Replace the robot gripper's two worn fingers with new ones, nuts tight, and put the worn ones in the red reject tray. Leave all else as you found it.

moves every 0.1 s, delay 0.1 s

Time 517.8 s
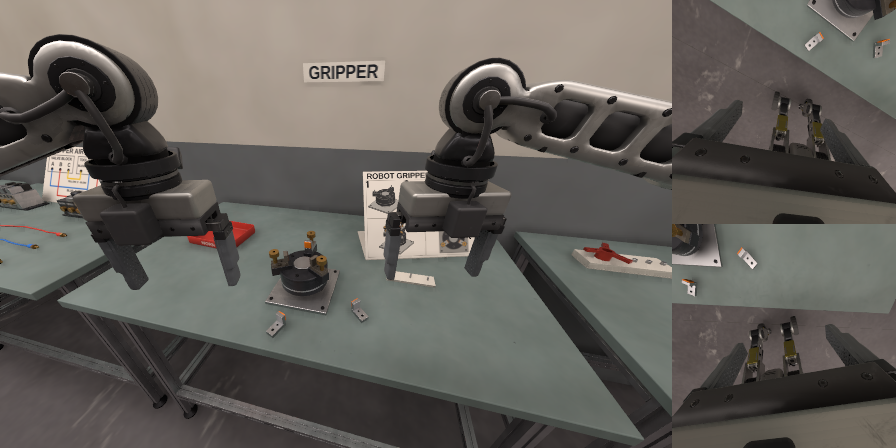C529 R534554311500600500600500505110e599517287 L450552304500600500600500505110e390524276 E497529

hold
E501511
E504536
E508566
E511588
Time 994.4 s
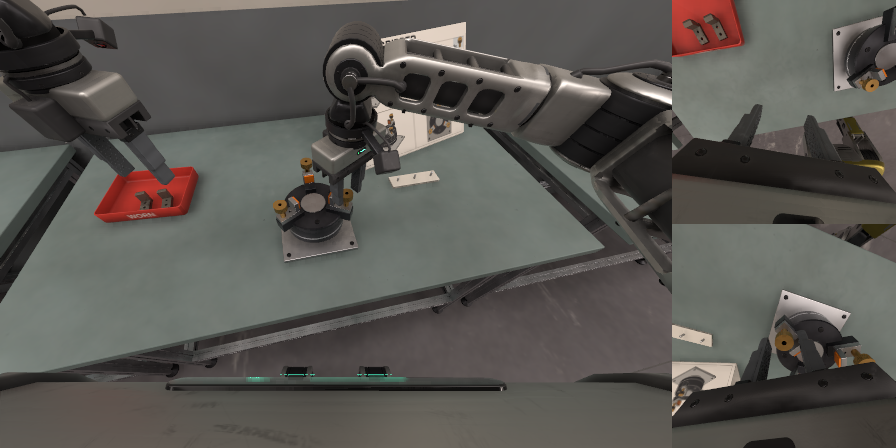C555 R505579324500600502430502428038e575533307 L431556313500600500597500475060e378524270 E500555

R500500500500469500500
R500500500500469500500
R500500500500469499500
R500500500500469499500
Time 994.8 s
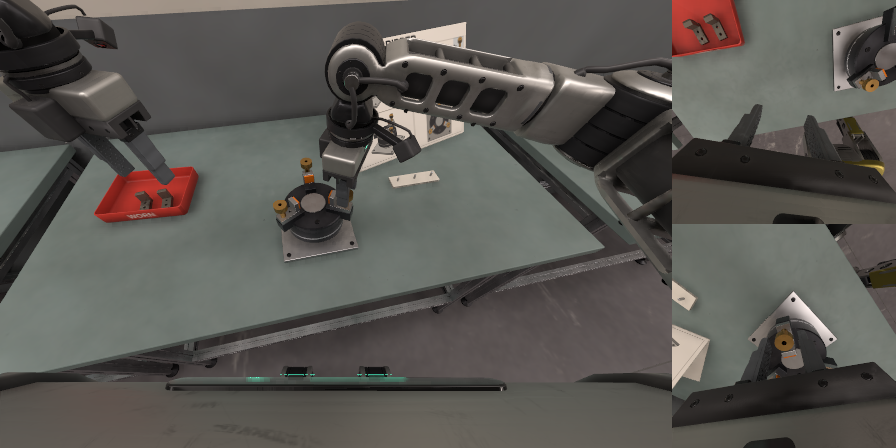C555 R505579324499600502470502405038e576533307 L431557313500600500597500475060e378524270 E500555

R499500500500469500500
R500500500500469500500
R500500500500474500500
R500500500500487500500
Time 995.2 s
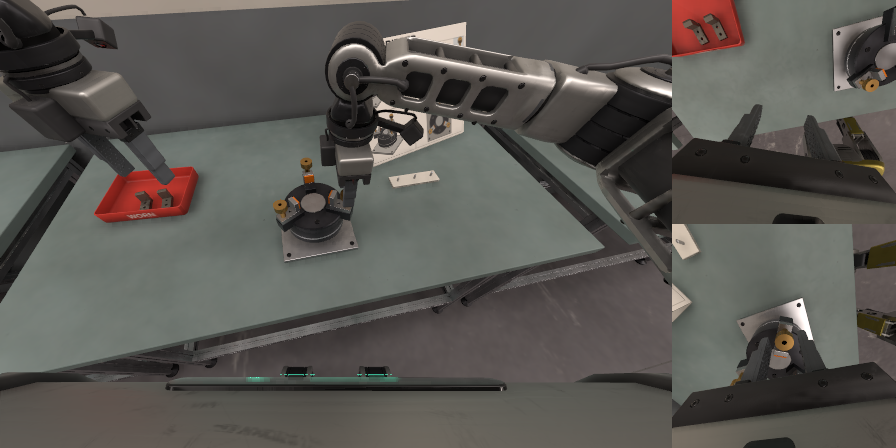C555 R505579324499600502516502401038e576532307 L431556313500600500597500475060e378524270 E500555

hold
R500500500500500500500
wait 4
R500500499500500500494
hold
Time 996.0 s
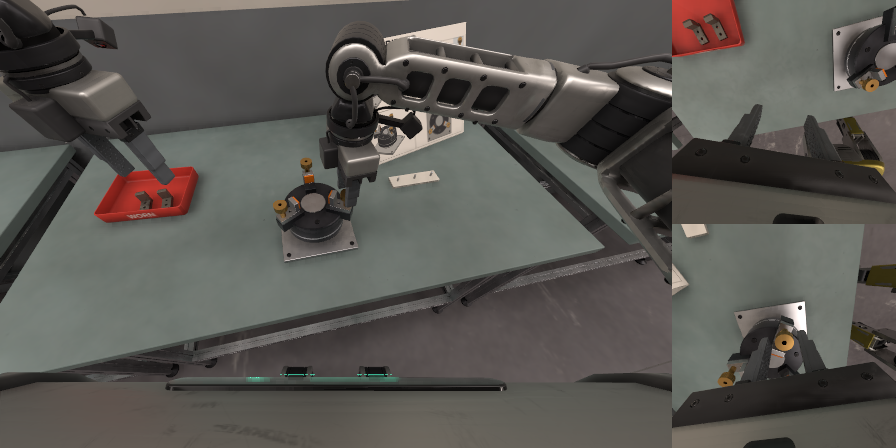C555 R505579324499600502527502404038e576532307 L431556313500600500597500475060e378524270 E500555

R500500500500500500494
hold
R500500500500500500494
hold
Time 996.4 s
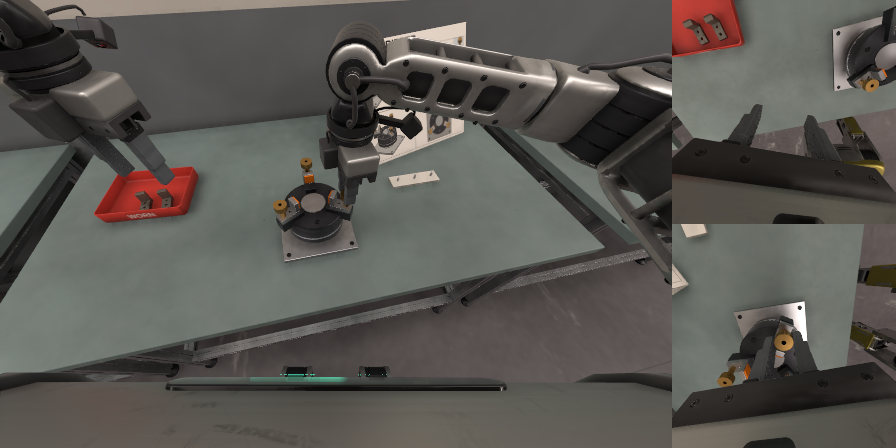C555 R505579324499600502527502404025e576532307 L431556313500600500597500475060e378524270 E500555

hold
hold
R500500500500500500494
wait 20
R500500500500507500500
R500500500500523500500
R500500500500536500500
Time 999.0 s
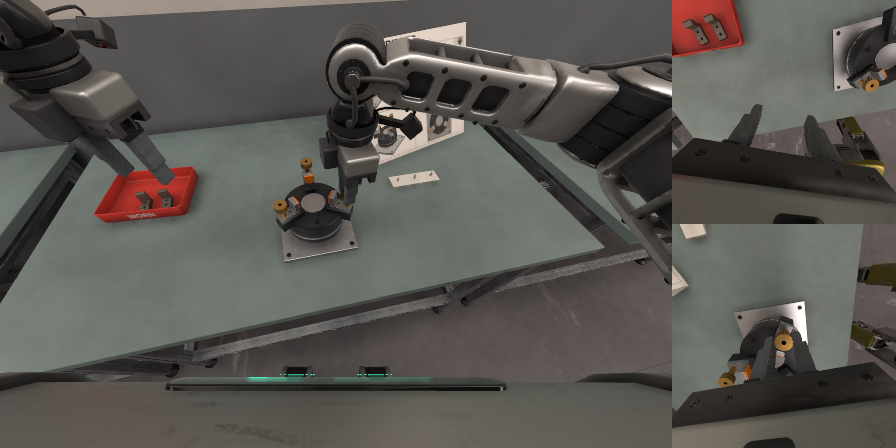C555 R505579324499600502524502403024e576532307 L431556313500600500597500475060e378524270 E500555

R500500500500540500500
R500500500500540501500
R500500500500540501500
R500500500500540501500
